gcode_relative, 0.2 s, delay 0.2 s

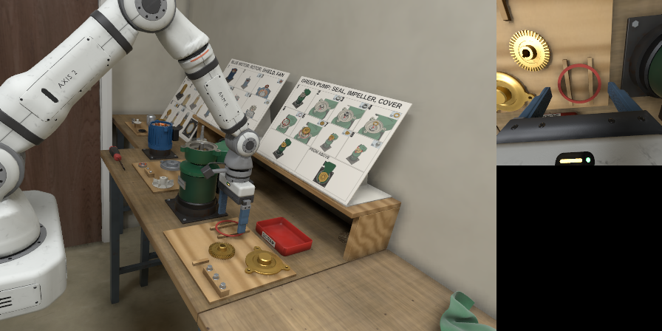R 576 -11 827, -1 0 -100, -2 100 0, 97. Camera 137 -709 1292, 52 78 -35, 85 -51 14

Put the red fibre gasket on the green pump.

G91 G1 X0.2 Y0.0 Z-4.2
